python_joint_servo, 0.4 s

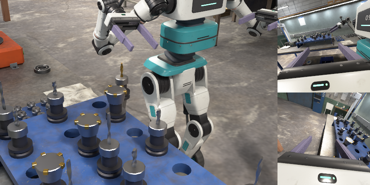R joints -37 31 91 138 -87 77 -20, 304 -498 282, 92 -1 -40, 6 -99 14, 105. L joints 11 46 -2 129 -61 60 -49, 358 75 285, 11 -99 -7, -99 -10 -3, 128. Torso joints 380. Camera 1219 -1212 696, -70 54 -46, 60 80 2
right.servo_j([-0.646, 0.539, 1.591, 2.405, -1.515, 1.350, -0.356])
right.gripper.move(0.105)
left.servo_j([0.195, 0.795, -0.043, 2.250, -1.056, 1.046, -0.847])
left.gripper.move(0.128)
torso.move(0.380)

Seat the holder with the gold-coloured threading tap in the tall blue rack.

right.servo_j([-0.773, 0.662, 1.683, 2.404, -1.626, 1.475, -0.021])
